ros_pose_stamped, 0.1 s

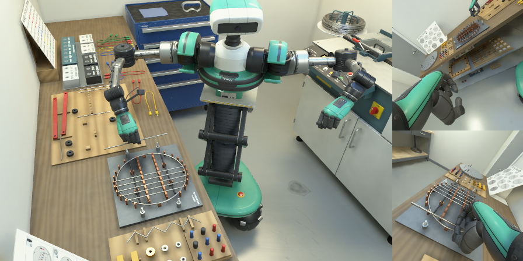R 509 -309 89, -7 22 -97, 85 52 6, 0, tips 18 38 106, 19 52 108, 6 45 64, -10 42 57, -22 42 52. L 371 420 195, 1 0 -100, -68 73 -1, 5, tips 18 -32 106, 18 -61 108, 6 -44 74, -10 -41 66, -22 -39 59. Base. Camera 1446 130 965, -76 -16 -63, -22 98 1
right_pose: {position: {x: 0.5085, y: -0.3092, z: 0.0890}, orientation: {x: -0.481, y: -0.869, z: -0.080, w: 0.083}}
right_gripper: {position: 0.0000}
right_thumb: {thumb_x: 0.0178, thumb_y: 0.0382, thumb_z: 0.1062}
right_index: {index_x: 0.0193, index_y: 0.0524, index_z: 0.1082}
right_middle: {middle_x: 0.0064, middle_y: 0.0447, middle_z: 0.0636}
right_ring: {ring_x: -0.0097, ring_y: 0.0418, ring_z: 0.0572}
right_little: {little_x: -0.0216, little_y: 0.0416, little_z: 0.0522}
left_pose: {position: {x: 0.3706, y: 0.4203, z: 0.1948}, orientation: {x: -0.365, y: 0.931, z: -0.003, w: 0.003}}
left_gripper: {position: 0.0051}
left_thumb: {thumb_x: 0.0178, thumb_y: -0.0324, thumb_z: 0.1060}
left_index: {index_x: 0.0182, index_y: -0.0614, index_z: 0.1083}
left_middle: {middle_x: 0.0064, middle_y: -0.0436, middle_z: 0.0740}
left_ring: {ring_x: -0.0095, ring_y: -0.0405, ring_z: 0.0656}
left_little: {little_x: -0.0215, little_y: -0.0394, little_z: 0.0592}
base: {forward: 0.0000, left: 0.0000, turn_left: 0.000}

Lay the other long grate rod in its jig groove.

right_pose: {position: {x: 0.5485, y: -0.2742, z: 0.0824}, orientation: {x: -0.481, y: -0.869, z: -0.091, w: 0.072}}
right_gripper: {position: 0.0004}
right_thumb: {thumb_x: 0.0185, thumb_y: 0.0419, thumb_z: 0.1046}
right_index: {index_x: 0.0200, index_y: 0.0485, index_z: 0.1059}
right_middle: {middle_x: 0.0064, middle_y: 0.0447, middle_z: 0.0635}
right_ring: {ring_x: -0.0098, ring_y: 0.0416, ring_z: 0.0576}
right_little: {little_x: -0.0213, little_y: 0.0417, little_z: 0.0522}
left_pose: {position: {x: 0.3707, y: 0.4204, z: 0.1948}, orientation: {x: -0.365, y: 0.931, z: -0.003, w: 0.003}}
left_gripper: {position: 0.0055}
left_thumb: {thumb_x: 0.0179, thumb_y: -0.0317, thumb_z: 0.1065}
left_index: {index_x: 0.0182, index_y: -0.0606, index_z: 0.1083}
left_middle: {middle_x: 0.0064, middle_y: -0.0435, middle_z: 0.0741}
left_ring: {ring_x: -0.0096, ring_y: -0.0402, ring_z: 0.0653}
left_little: {little_x: -0.0211, little_y: -0.0397, little_z: 0.0584}
